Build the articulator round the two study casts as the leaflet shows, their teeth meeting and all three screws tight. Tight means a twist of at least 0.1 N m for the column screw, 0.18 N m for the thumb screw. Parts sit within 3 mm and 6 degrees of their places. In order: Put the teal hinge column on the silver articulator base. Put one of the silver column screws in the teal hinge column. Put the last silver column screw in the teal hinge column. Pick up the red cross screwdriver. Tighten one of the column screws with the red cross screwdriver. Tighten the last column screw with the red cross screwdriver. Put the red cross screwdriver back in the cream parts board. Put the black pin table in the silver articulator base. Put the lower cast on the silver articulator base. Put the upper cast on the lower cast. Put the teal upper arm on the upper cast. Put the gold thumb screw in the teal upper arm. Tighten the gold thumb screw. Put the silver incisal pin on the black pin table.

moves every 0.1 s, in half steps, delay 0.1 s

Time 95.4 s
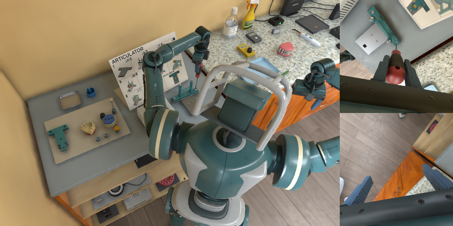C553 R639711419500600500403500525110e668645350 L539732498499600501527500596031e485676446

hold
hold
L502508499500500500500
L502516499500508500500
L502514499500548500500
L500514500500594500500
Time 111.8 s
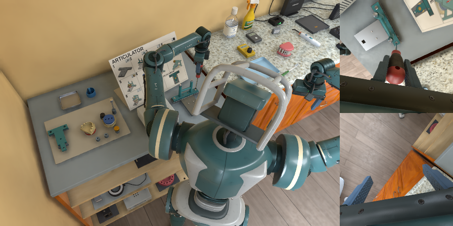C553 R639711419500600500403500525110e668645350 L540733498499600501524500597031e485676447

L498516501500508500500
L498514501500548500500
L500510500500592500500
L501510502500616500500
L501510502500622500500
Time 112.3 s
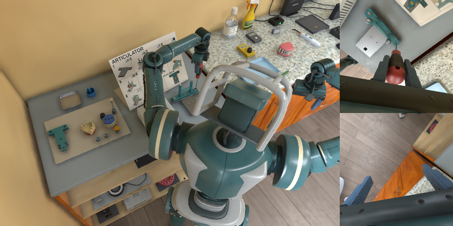C553 R639711419500600500403500525110e668645350 L540734498500600501563499578031e485678447

L500510500500624500500
L500510500502624499500e499504502
L500510500500624500500e495500497
L500510500500622500500
L500510500500624500500
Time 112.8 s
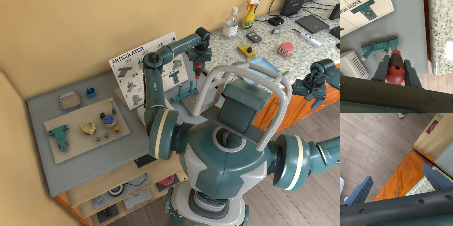C553 R639711419500600500403500525110e668645350 L540734498500600501598500479031e485679447

L498510501500624500500
L498512501500624500500
L498512501500624500500
L498512501500622500500
L499510502500622500500
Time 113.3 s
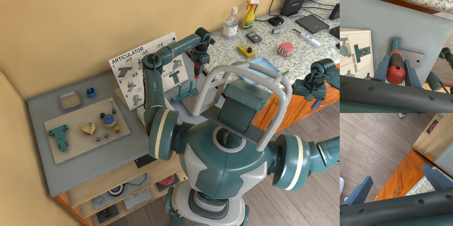C553 R640711419500600500403500525110e668645350 L540734498501600501526500403031e484680447

L499512502500624500500
L500512500501624502500
L500512500501624502500
L500512500501624502500
L499512502500622500500
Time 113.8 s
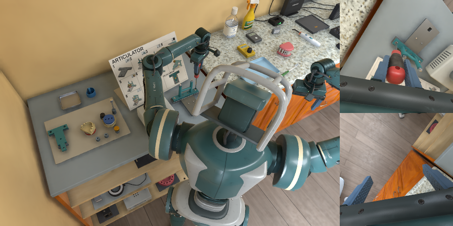C553 R640711419500600500403500525110e668645350 L540734497501600500426501433031e484682447

L499512502500622500500
L501510502500624500500
L500510500501616502500
L500502500501574502500
L500494500500524500500e502492501
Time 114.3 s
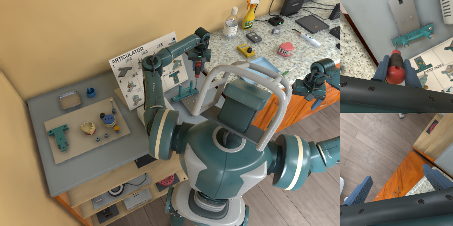C553 R640711419500600500403500525110e668645350 L540734497500600500405500530031e484683447

L501494502498462501500
L500494500500414500500
L502498499500392500500
L500498500500390500500
L500500500500390500500
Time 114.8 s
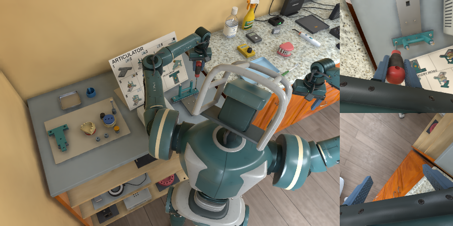C553 R639711419500600500403500525110e668645350 L540733497500600500403500476031e484681447

L500500500500388500500
L500500500499388498500e498492499
L499500498499388498500
L499500498500390500500
L500500500500388500500
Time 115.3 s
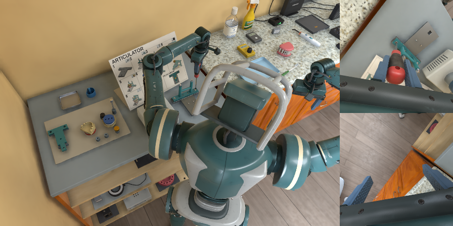C553 R639711419500600500403500525110e668645350 L540733498501600500469500405031e484680447

L502500501500388500500
L502500499500388500500
L502500499500388500500
L500498500500390500500
L500498500500390500500
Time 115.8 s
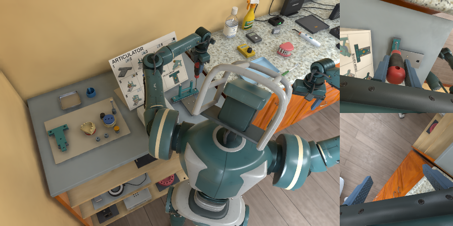C553 R639711419500600500403500525110e668645350 L540733498501600501564500423031e484680447

L500498500500396500500e501486498
L500498500500432500500
hold
L500500500500496500500
hold
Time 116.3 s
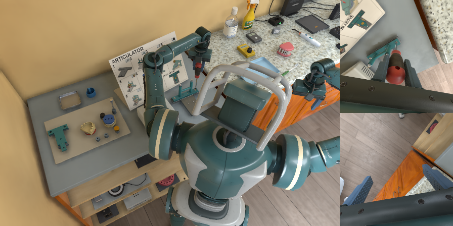C553 R639711419500600500403500525110e668645350 L540733498500600501596500472031e485678447

L500502500
L500508500
L500516500500506500500
L498514501500540500500
L498512501500576500500
L498512501500596500500
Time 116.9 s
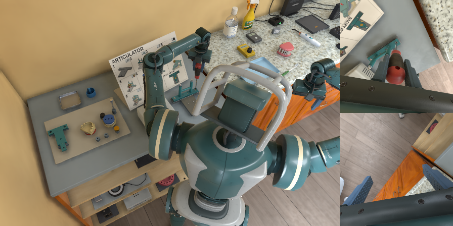C553 R639711419500600500403500525110e668645350 L540734498501600501589500455031e484679447

L498512501500602500500
L498512501500602500500
L500512500500600500500
L500510500500586500500
L500510500500572500500
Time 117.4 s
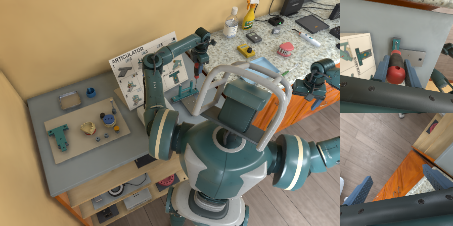C553 R639711419500600500403500525110e668645350 L540734498501600501530500405031e484680447

L498512501500564500500
L500512500500562500500
L500512500500562500500
L501512502500562500500
L501512502500562500500
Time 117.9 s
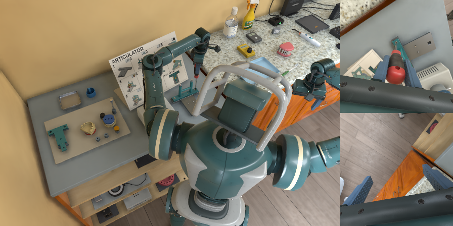C553 R639711419500600500403500525110e668645350 L540734497501600501467501406031e484681447

L501500502500498500500
hold
hold
hold
hold
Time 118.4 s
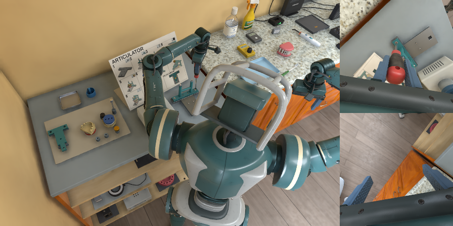C553 R640711419500600500403500525110e668645350 L540734498501600500463500407031e484681447

L500494500500500500507
L498488501
L498484501
L498484499
L498476499500500500507
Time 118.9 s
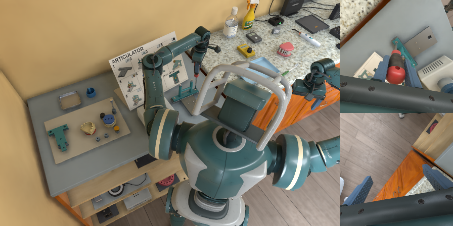C553 R639711419500600500403500525110e668645350 L540732498501600500463501407032e484680447

L492464502
L466452512500496500500
L435448519500492500500
L399454504501488498500
L377466477501486498500
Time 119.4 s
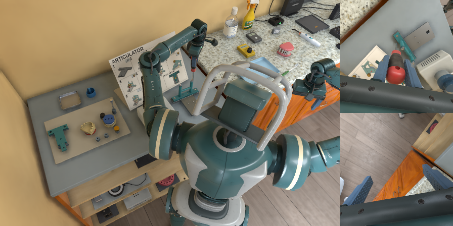C553 R640711419500600500403500525110e668645350 L531721500501600501466501406032e475675445

L367480451501484498500
L371490435499482496500
L373498428499482496500
L375502426499482496500
L372500425499482498500
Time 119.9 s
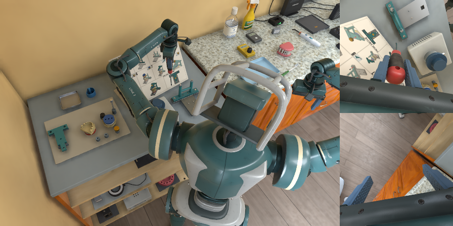C553 R640711419500600500403500525110e668645350 L497717485504600503481503402032e442678427

L371496427499482498500
L371494427499482496500
L373496428499482496500
L378500431498482501500
L381502434497480505500
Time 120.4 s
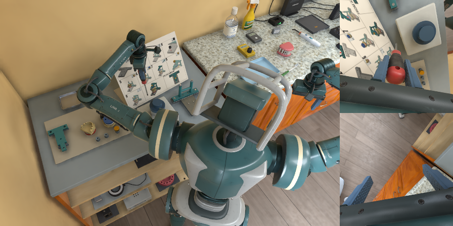C553 R639711419500600500403500525110e668645350 L464717466507600504498504400032e422686400

L382504436497480505500
L382504438497480505500
L381506441495478506500e485532427
L383508446495478506500e490526438
L383510463493480510500e494506456
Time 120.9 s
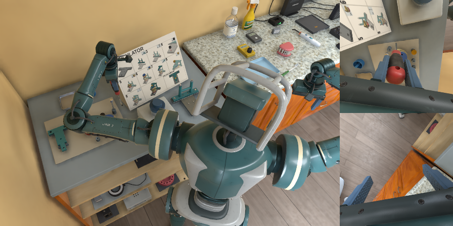C553 R639711419500600500403500525110e668645350 L434718449503600502516502401032e417694379

L385510483492480517500e495482476
L390516507490482524500e498476507
L393520525489484528500
L394522537487486529500
L395524541487486529500
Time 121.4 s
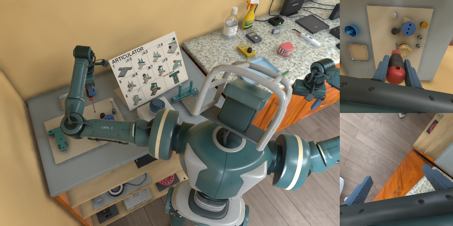C553 R639711419500600500403500525110e668645350 L404722448486599493532498405032e417689382

L402534543487486535500
L411548544487486541500
L423564545484486546500
L437572541484488546500
L461574530487494535500
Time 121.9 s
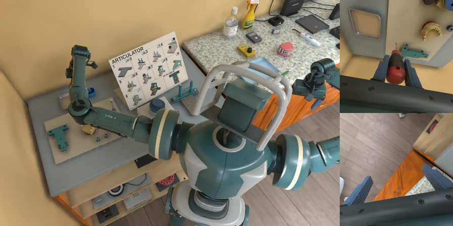C553 R639711419500600500403500525110e668645350 L381734458457587476546498411032e422690400

L487570518493498521500
L505556509500500506500
L515544508503500497500
L529544514507500488500
L542554523509500481500
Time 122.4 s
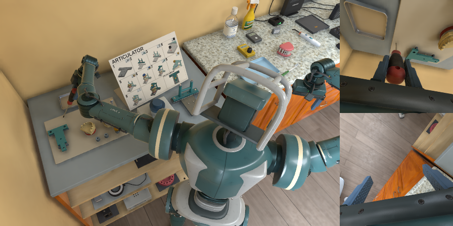C553 R640711419500600500403500525110e668645350 L379749462449581472548500412032e424693405

L545564527512500476500
L543570525513500473507
L533572522515500473500
L528570517514500475500
L523566514513500480500
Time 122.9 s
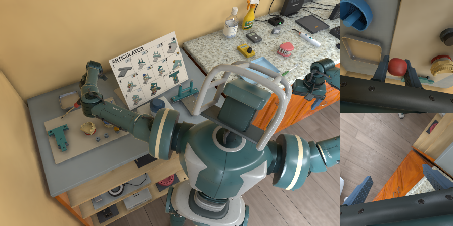C553 R639711419500600500403500525110e668645350 L389766468466592481548500412032e426696408

L517558510511500482500
L510542505508500485500
L505528503505500490500
L502514501
hold
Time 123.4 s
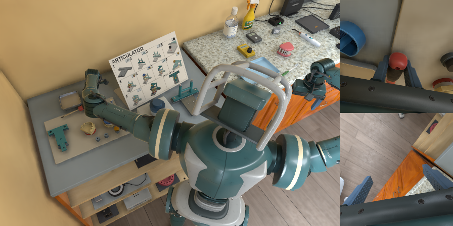C553 R639711419500600500403500525110e668645350 L393777470477597488548501412032e427699409

hold
L500500500499500498514
hold
hold
hold
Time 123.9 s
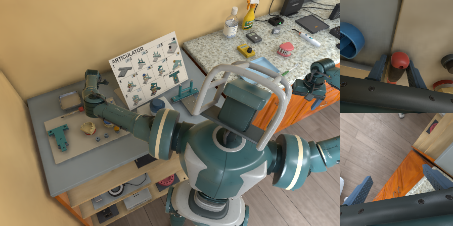C553 R639711419500600500403500525110e668645350 L393777470478597488548500412046e427699409

L500488500
L500470500
L505450496501508498500
L515438487502520491500
L526446476503542482500
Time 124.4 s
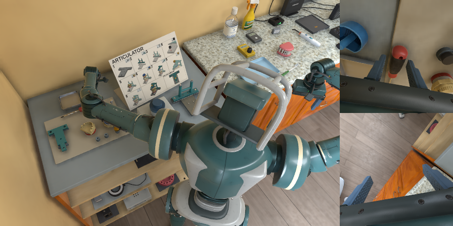C553 R639711419500600500403500525110e668645350 L394768469480597490542500409046e424695404

L539468464506566471500
L549488453504582463500
L553496445499586459500
L552502443495584460500
L548504444491578463500e493498477
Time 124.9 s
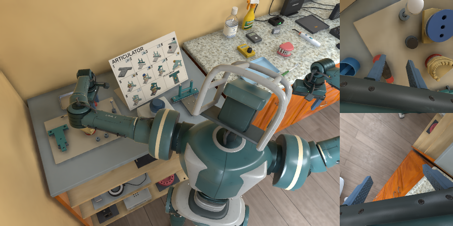C553 R639711419500600500403500525110e668645350 L407764457507600497475499403046e418688388

L537512456490560474500
L520520475493536483500
L507520490496516493500
L501512496
hold
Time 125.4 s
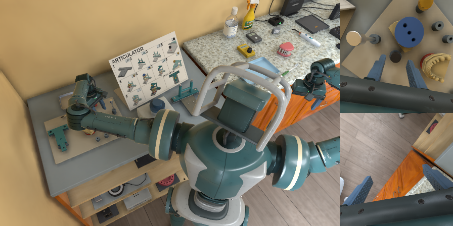C553 R639711419500600500403500525110e667646350 L412767450518598488446500416046e418689387

L500500500
hold
L501508502500500500492
L502522501
L504532501
L504534501
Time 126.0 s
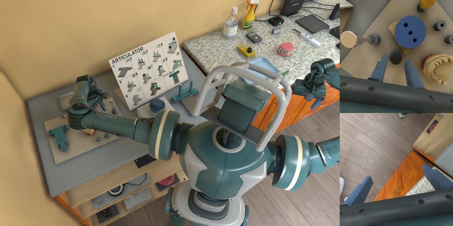C553 R639711419500600500403500525110e667646350 L412771451518598488447500415038e418690389

L502524499
L502512499
hold
hold
hold
L500500500500500500462
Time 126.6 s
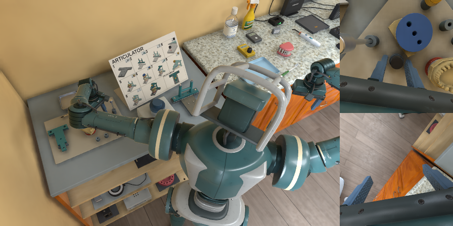C553 R639711419500600500403500525110e667646350 L413774451518598488447500415038e418690390

hold
hold
hold
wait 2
L500490500
L501474502
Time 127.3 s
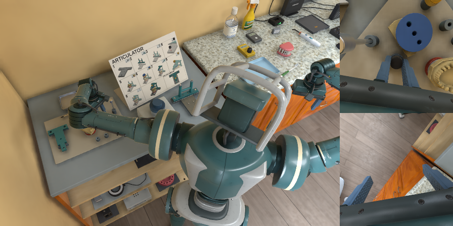C553 R639711419500600500403500525110e667646350 L413774451518598488447500415025e418690390

L501446502
L502416499
L503392497
L503376497
L516374499499504498500e496498485
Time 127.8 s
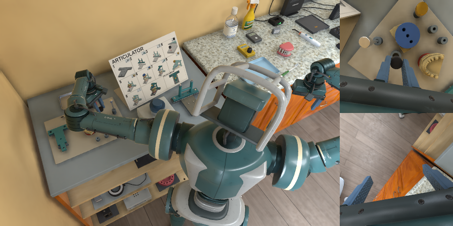C553 R639711419500600500403500525110e667646350 L413754451518598489447500415025e417686383

L540380503499512498500e498506499
L574408506500526500500
L607448509498540501500
L626480511498548499500
L632494512498548499500
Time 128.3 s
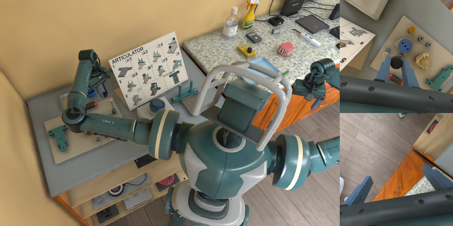C553 R639711419500600500403500525110e668645350 L431731452515598485430500429025e418688387

L630498510499546498500
L630500510499546498500
L630502510499546498500
L634500509500548500500
L634498509500546500500e544508587
